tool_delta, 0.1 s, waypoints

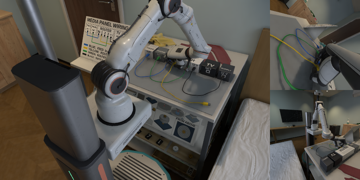R 194 766 1133, 1 89 45, -79 -27 56, 4, tips 25 49 155, 25 86 156, 9 61 105, -14 57 94, -30 56 84. Base. Camera 797, -5 65 76, 100 8 0

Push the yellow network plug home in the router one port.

R499501501500500500496t500502500i500495500m500501499r500500500l500500500 B500500500
